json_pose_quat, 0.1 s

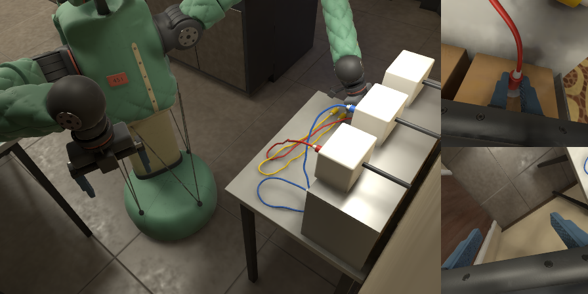R 727 -135 413, 0 0 -100, 0 100 0, 110. L 641 669 67, 46 19 -87, -39 92 0, 19. Base. Camera 1216 -80 974, -62 22 -76, 44 89 -10
{"right": {"position": [0.727, -0.135, 0.413], "rotation": [0.001, 0.000, -1.000, 0.001], "gripper": 0.110}, "left": {"position": [0.641, 0.669, 0.067], "rotation": [0.251, -0.193, 0.947, 0.050], "gripper": 0.019}, "base": [0.000, 0.000, 0.000]}

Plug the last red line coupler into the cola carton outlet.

{"left": {"position": [0.647, 0.672, 0.067], "rotation": [0.253, -0.194, 0.946, 0.052], "gripper": 0.000}}
